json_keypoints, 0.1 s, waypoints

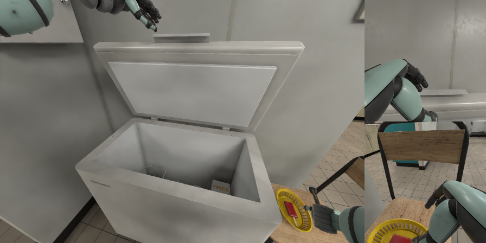R 573 -476 655, 58 -1 -82, -2 -100 0, 42, tips 15 7 124, 15 86 125, 6 43 74, -10 40 66. L 631 252 1359, 48 -65 -59, -85 -16 -50, 52, tips 15 -13 125, 21 -80 126, 4 -80 125, -13 -81 121. Camera 133 24 1298, 83 23 -52, 26 -97 0
{"right": {"points": [503.3, -475.2, 753.4, 573.2, -445.1, 655.5, 572.1, -507.4, 655.3], "thumb": [15.3, 7.3, 124.4], "index": [15.2, 85.7, 125.2], "middle": [6.2, 43.4, 74.3], "ring": [-10.1, 40.2, 66.1]}, "left": {"points": [573.8, 329.3, 1430.9, 600.4, 245.7, 1341.5, 661.5, 257.5, 1377.5], "thumb": [15.0, -12.9, 124.7], "index": [20.9, -80.0, 125.5], "middle": [3.6, -79.6, 125.2], "ring": [-12.8, -80.6, 121.3]}}

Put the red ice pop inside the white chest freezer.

{"right": {"points": [504.7, -474.9, 752.2, 574.5, -445.1, 654.3, 573.3, -506.7, 654.1], "thumb": [15.3, 8.0, 124.3], "index": [15.3, 85.0, 125.1], "middle": [7.0, 43.4, 74.3], "ring": [-10.2, 40.2, 66.2]}, "left": {"points": [561.9, 328.9, 1431.8, 587.4, 245.3, 1342.1, 648.6, 256.7, 1377.5], "thumb": [14.8, -13.2, 124.8], "index": [21.0, -79.5, 125.3], "middle": [3.7, -79.5, 125.0], "ring": [-12.8, -80.9, 121.2]}}
